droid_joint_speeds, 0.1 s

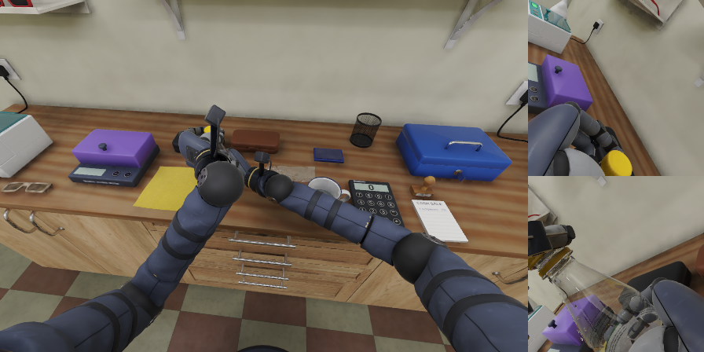R joints 53 9 -75 77 -142 3 -84, 562 220 939, -16 98 -15, 98 17 9, 11, tips 18 22 122, 20 53 122, 5 44 123, -12 51 119, -27 63 109. L joints 26 9 -33 127 -43 -98 119, 565 182 1050, 94 -12 -31, -13 -99 0, 11, tips 16 -27 124, 16 -63 125, 6 -45 63, -10 -43 56, -22 -41 51. Torso joints 655. Camera 130 8 1367, 69 8 -72, 11 -99 0

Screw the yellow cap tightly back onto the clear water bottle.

[0.00, 0.01, -0.01, 0.00, 0.00, -0.01, 0.00, 0.99, 0.000, 0.000, 0.000, 0.000, 0.000, 0.000, 0.000, 0.000, 0.000, 0.000, 0.000, 0.000, 0.000, 0.000, 0.000, -0.29, 0.74, 0.65, 0.33, 1.76, 0.98, -0.29, 1.00, 0.000, 0.000, 0.000, 0.000, 0.000, 0.000, 0.000, 0.000, 0.000, 0.000, 0.000, 0.000, 0.000, 0.000, 0.000, 0.002]
